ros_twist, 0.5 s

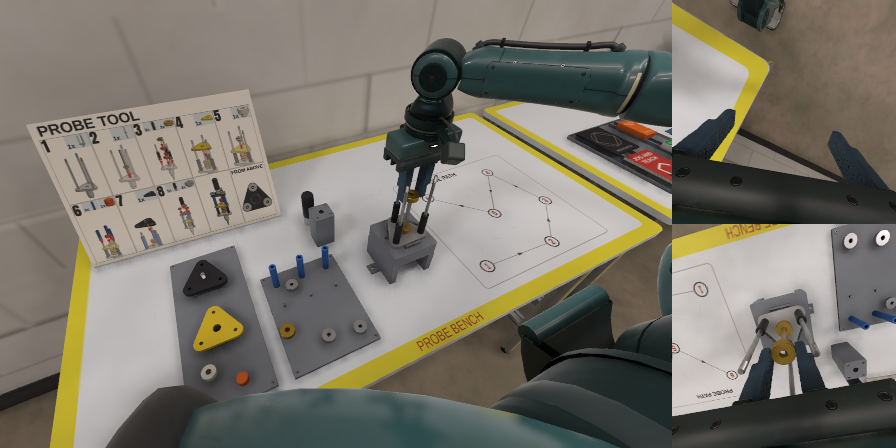R 431 -345 995, 0 0 -100, 1 100 0, 27. L 278 360 967, 0 -1 -100, -29 96 0, 110. Base. Head -26 46. Camera 102 -35 1355, 63 -30 -72, -43 -90 0

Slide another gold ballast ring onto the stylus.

right_twist: {linear: {x: 0.002, y: 0.000, z: -0.010}, angular: {x: 0.00, y: 0.00, z: 0.00}}
right_gripper: {position: 0.000}
left_twist: {linear: {x: 0.000, y: 0.000, z: 0.000}, angular: {x: 0.00, y: 0.00, z: 0.00}}
left_gripper: {position: 0.110}
cmd_vel: {linear: {x: 0.000, y: 0.000}, angular: {z: 0.000}}
head: {pan: 0.00, tilt: 0.00}
